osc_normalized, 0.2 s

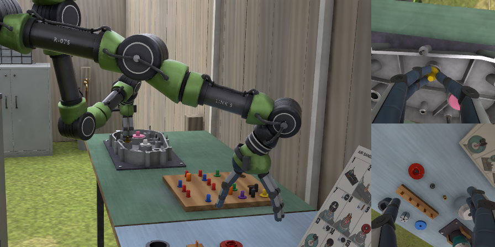R 706 -236 134, 0 -1 -100, 94 -34 0, 126, tips 0 -75 146, 12 74 147, -12 74 147. L 215 664 75, 2 -7 -100, -38 92 -8, 9, tips 0 14 145, 12 -12 147, -12 -14 147. Base. Camera 668 -1392 567, -10 97 -20, 99 11 3

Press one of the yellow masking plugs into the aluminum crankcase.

[0.000, 0.000, 0.000, 0.000, 0.000, 0.000, -1.00, 0.000, 0.000, 0.000, 0.000, 0.000, 0.000, 0.000, 0.000, 0.000, 0.000, 0.000, 0.000, 0.000, 0.000, 0.000, 0.98, 0.000, -0.019, 0.000, 0.000, 0.023, 0.001, 0.000, -0.006, 0.001, 0.000, 0.000, 0.000]
